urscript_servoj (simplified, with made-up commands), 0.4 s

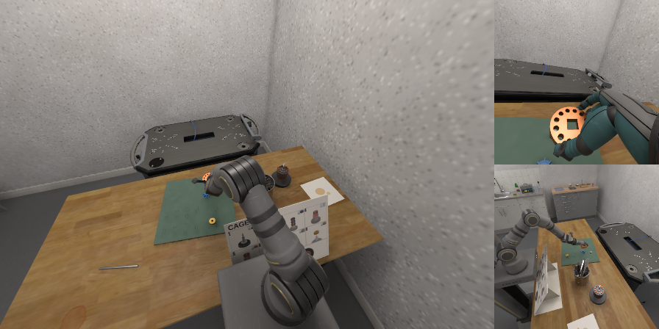R joints -20 45 0 102 46 -28 14, 612 155 149, 43 37 -82, 79 -59 15, 43, tips 13 2 105, 12 78 105, 6 38 53. Torso joints 592. Base. Camera 18 135 816, 67 -21 -71, -30 -95 0
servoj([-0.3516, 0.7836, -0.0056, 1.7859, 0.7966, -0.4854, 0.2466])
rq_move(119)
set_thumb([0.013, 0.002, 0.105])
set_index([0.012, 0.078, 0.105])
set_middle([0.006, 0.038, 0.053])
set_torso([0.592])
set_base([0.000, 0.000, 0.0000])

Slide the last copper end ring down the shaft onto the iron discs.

servoj([0.0579, 0.5912, 0.1052, 1.9980, 0.0922, -0.5607, 0.5989])
rq_move(166)
set_thumb([0.016, 0.028, 0.103])
set_index([0.014, 0.055, 0.105])
set_middle([0.006, 0.038, 0.052])
